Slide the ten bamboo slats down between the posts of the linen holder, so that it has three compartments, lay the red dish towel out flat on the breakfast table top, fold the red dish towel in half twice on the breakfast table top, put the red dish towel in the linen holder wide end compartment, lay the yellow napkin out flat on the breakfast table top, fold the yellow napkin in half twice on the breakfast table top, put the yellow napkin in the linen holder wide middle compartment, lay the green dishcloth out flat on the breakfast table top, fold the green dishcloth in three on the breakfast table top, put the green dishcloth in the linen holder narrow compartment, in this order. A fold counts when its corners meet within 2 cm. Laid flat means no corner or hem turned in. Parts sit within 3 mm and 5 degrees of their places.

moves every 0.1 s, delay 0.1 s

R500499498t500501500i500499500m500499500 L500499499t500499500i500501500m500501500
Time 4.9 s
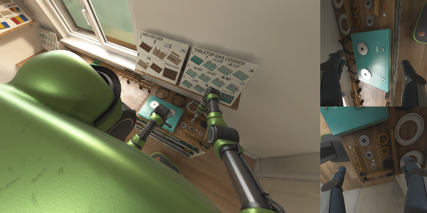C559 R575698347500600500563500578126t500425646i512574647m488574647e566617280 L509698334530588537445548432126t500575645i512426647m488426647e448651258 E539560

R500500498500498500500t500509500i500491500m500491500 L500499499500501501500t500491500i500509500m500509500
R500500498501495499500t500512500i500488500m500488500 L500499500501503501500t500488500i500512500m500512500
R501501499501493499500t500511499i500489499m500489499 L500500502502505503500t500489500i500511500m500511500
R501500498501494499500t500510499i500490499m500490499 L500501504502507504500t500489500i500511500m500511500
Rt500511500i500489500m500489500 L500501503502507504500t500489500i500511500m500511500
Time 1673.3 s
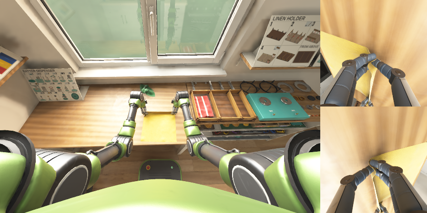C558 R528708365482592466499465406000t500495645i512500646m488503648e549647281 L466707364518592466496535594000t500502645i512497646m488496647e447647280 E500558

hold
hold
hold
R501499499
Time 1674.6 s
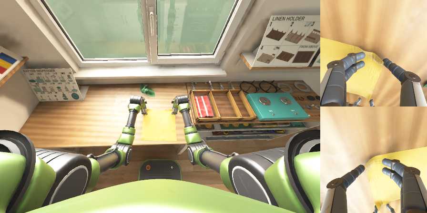C558 R528706370484598491494490401040t500471646i512528647m488527647e550651272 L466707369517598491492511599040t500529645i512473646m488472646e447651271 E500558

R500499500501500500500
hold
hold
R499498499 L500500501
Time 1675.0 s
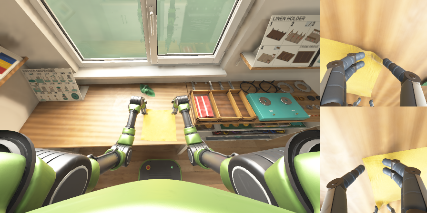C558 R528706370484598493494491401040t500471646i512528646m488528647e550651271 L466706369516598493491509599040t500529645i512472646m488472647e447651269 E500558

R499497499 L499500505
R499495500 L498500509
R499492501 L497498511
R499490504501500500500 L498495510
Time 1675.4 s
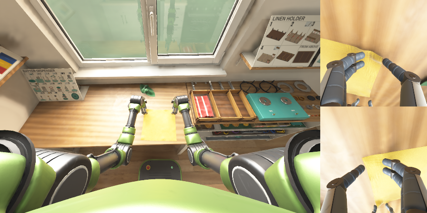C558 R528705370484598493494492401040t500471646i512528646m488528647e550651271 L465707371516598493491509599040t500529645i512472646m488472647e447651271 E500558

R499489507 L500491507501500500500
R500487511502500500500 L502484505502500500500
R501486513 L503477503
R501484510502500500500 L503475499502500500500
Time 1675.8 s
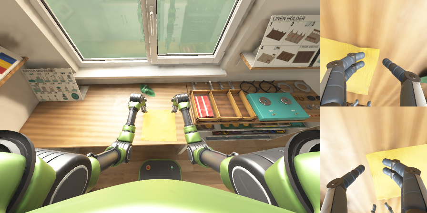C558 R528703372484599494494493400040t500471646i512528646m488528647e549650272 L465705373516598493491508599040t500529645i512472646m488472647e447650273 E500558

R500483503502500500500 L503476495502500500500
R499482496503500500500 L502478491503500500500
R499480490503500500500 L501478486503500500500
R499478483503500499500 L500479481503500500500
